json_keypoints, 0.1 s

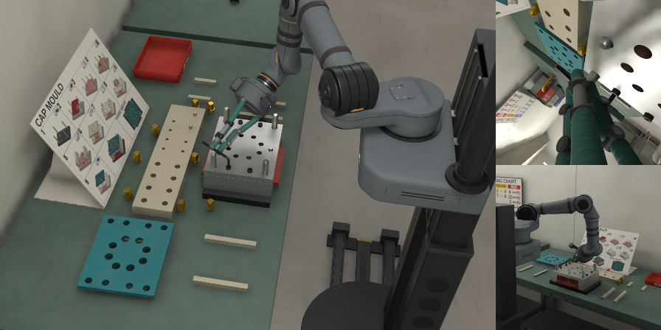R 512 -42 125, 50 71 -50, -25 -44 -86, 11. Base. Camera 275 1214 1304, 9 -71 -70, -99 -16 4
{"arm": {"points": [452.6, -126.9, 185.5, 516.2, -35.1, 138.7, 508.5, -49.0, 111.6]}, "base": [0.0, 0.0, 0.000]}

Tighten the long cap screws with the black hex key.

{"arm": {"points": [443.1, -124.7, 186.0, 511.9, -40.5, 134.3, 506.2, -48.8, 117.0]}, "base": [0.0, -0.1, 0.000]}
